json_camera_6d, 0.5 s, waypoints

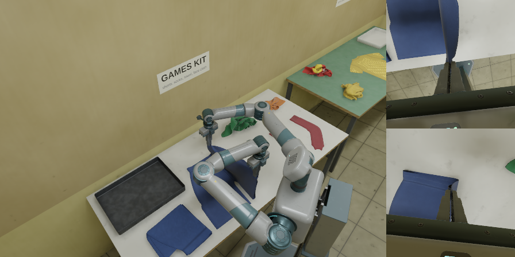R 111 103 1994, 6 72 69, 79 -46 41, 5. L 361 264 1653, 6 72 70, 79 -46 40, 4. Base. Camera 1625, -6 -72 -70
{"right": {"position": [0.111, 0.103, 1.994], "rotation": [-0.614, -0.522, 0.593, 0.787, -0.463, 0.408], "gripper": 0.005}, "left": {"position": [0.361, 0.264, 1.653], "rotation": [-0.608, -0.526, 0.594, 0.792, -0.458, 0.405], "gripper": 0.004}, "base": [0.000, 0.000, 0.000]}

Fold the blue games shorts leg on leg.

{"right": {"position": [0.111, 0.103, 1.994], "rotation": [-0.614, -0.523, 0.592, 0.787, -0.463, 0.407], "gripper": 0.000}, "left": {"position": [0.361, 0.264, 1.652], "rotation": [-0.608, -0.526, 0.594, 0.791, -0.458, 0.405], "gripper": 0.005}, "base": [0.000, 0.000, 0.000]}
